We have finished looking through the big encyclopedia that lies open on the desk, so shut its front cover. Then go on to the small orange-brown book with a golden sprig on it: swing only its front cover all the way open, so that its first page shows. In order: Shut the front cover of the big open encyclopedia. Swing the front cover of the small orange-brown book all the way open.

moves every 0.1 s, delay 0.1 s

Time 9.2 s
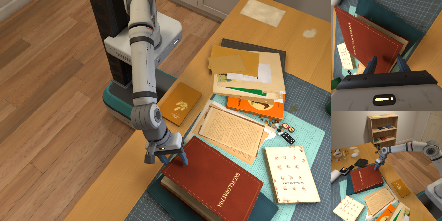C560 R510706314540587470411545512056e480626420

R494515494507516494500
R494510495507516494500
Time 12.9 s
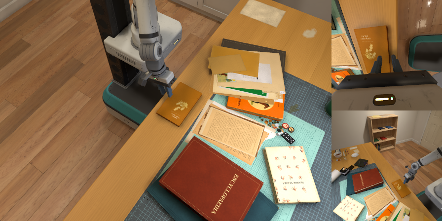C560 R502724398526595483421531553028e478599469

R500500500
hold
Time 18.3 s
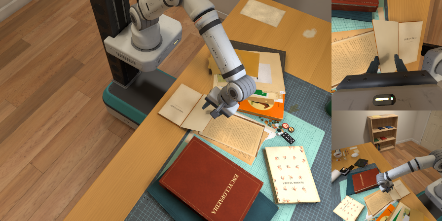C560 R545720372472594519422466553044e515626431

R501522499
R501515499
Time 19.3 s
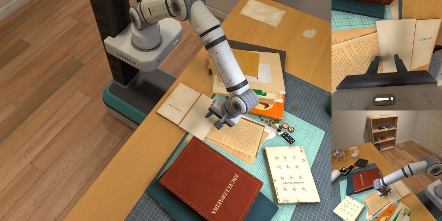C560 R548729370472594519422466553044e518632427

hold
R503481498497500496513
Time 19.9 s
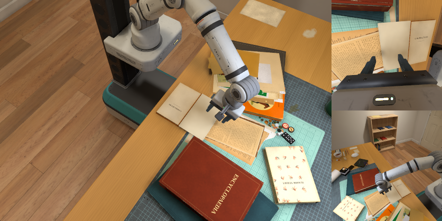C560 R550712368483598511419479555073e512622434

R498453501496500494500
R498469501
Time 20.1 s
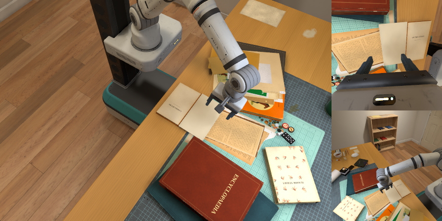C560 R550702369487599508418485556090e509618438

hold
hold
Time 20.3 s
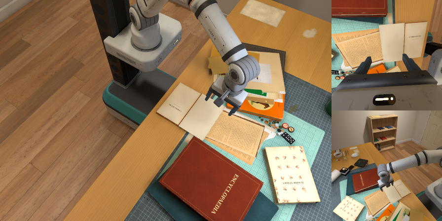C560 R550699369488599508418486556090e508616440

hold
hold
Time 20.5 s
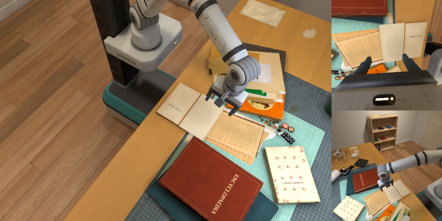C560 R550699369488599508418486556090e508617439

hold
hold
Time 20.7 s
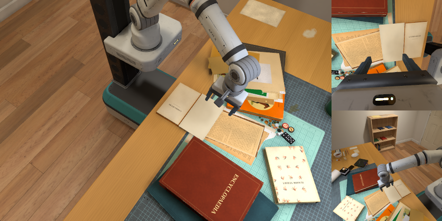C560 R550699369488599508418485556090e508617439

R500499500
hold
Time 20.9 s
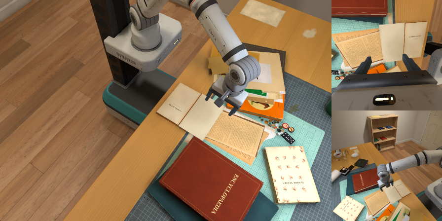C560 R550699369488599508418485556090e508617439

hold
hold
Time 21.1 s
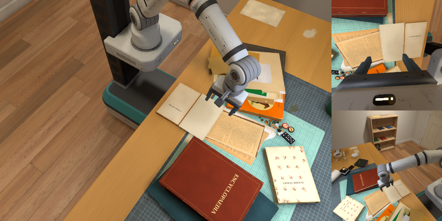C560 R550699369488599508418485556090e508617439

hold
hold
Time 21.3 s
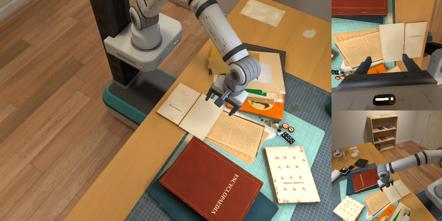C560 R550699369488599508418485556090e508617439

done
